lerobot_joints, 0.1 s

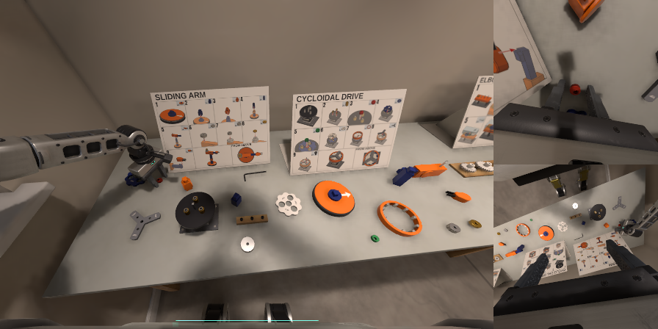R joints 156 1 -115 53 -24 115 -128, 340 -17 613, 0 0 -100, 0 100 0, 110. L joints 75 48 -104 72 -92 63 -86, 495 337 14, 0 0 -100, -93 37 0, 40. Torso joints 460. Base. Head 0 49. Camera 118 0 530, 66 0 -75, 0 -100 0
{"right_j1.pos": 156.3, "right_j2.pos": 1.3, "right_j3.pos": -115.2, "right_j4.pos": 53.4, "right_j5.pos": -24.3, "right_j6.pos": 115.0, "right_j7.pos": -128.1, "right_grip.pos": 100, "left_j1.pos": 75.3, "left_j2.pos": 47.9, "left_j3.pos": -104.3, "left_j4.pos": 72.0, "left_j5.pos": -92.3, "left_j6.pos": 63.0, "left_j7.pos": -85.9, "left_grip.pos": 36, "t1.pos": 459.6, "forward.pos": 0.0, "left.pos": 0.0, "turn_left.pos": 0.0, "pan.pos": 0.0, "tilt.pos": 48.7}

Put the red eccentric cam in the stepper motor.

{"right_j1.pos": 156.3, "right_j2.pos": 1.3, "right_j3.pos": -115.2, "right_j4.pos": 53.4, "right_j5.pos": -24.3, "right_j6.pos": 115.0, "right_j7.pos": -128.1, "right_grip.pos": 100, "left_j1.pos": 75.3, "left_j2.pos": 47.9, "left_j3.pos": -104.3, "left_j4.pos": 72.0, "left_j5.pos": -92.3, "left_j6.pos": 63.0, "left_j7.pos": -85.9, "left_grip.pos": 0, "t1.pos": 459.6, "forward.pos": -0.1, "left.pos": 0.0, "turn_left.pos": 0.0, "pan.pos": 0.1, "tilt.pos": 48.7}
